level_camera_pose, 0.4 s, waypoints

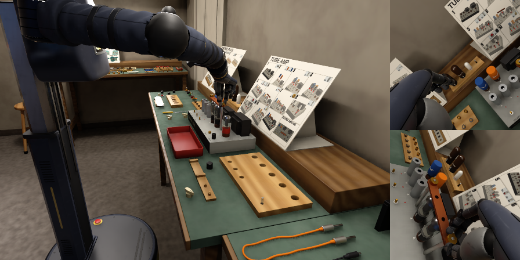R 107 273 954, 4 100 8, 46 -9 88, 11, tips 14 34 124, 25 59 125, 6 61 125, -9 41 57, -21 40 53. L -17 136 1246, 0 100 0, -100 0 -6, 96, tips 15 12 123, 21 -106 124, 4 -106 125, -13 -107 122, -28 -104 102. Base. Camera 450, 0 38 92, 100 0 0
R527568489504600508546491588011t500500500i500500500m500500500r500500500l500500500 L496534561500600500400500494096t500500500i500500500m500500500r500500500l500500500 B500500500

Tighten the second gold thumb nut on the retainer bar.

R527568489509600505587490549000t503517494i498492497m499493497r499502499l500501499
